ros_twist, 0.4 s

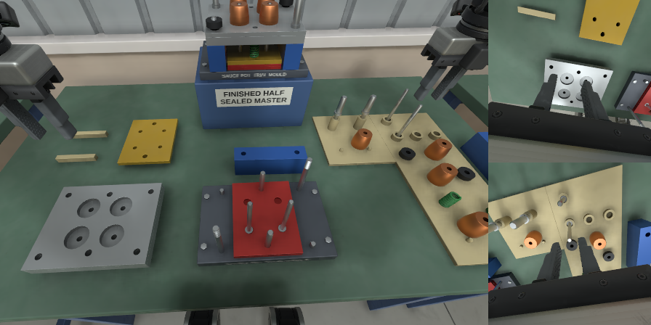R 522 -391 135, 0 0 -100, 5 -100 0, 28. L 370 300 173, 0 0 -100, 0 -100 0, 39. Base. Head 0 52. Camera 115 0 418, 62 0 -79, 0 -100 0

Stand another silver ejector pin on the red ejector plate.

right_twist: {linear: {x: 0.000, y: 0.001, z: -0.101}, angular: {x: 0.00, y: 0.00, z: 0.00}}
right_gripper: {position: 0.028}
left_twist: {linear: {x: 0.000, y: 0.000, z: 0.000}, angular: {x: 0.00, y: 0.00, z: 0.00}}
left_gripper: {position: 0.039}
cmd_vel: {linear: {x: 0.000, y: 0.000}, angular: {z: 0.000}}
head: {pan: 0.00, tilt: 0.00}
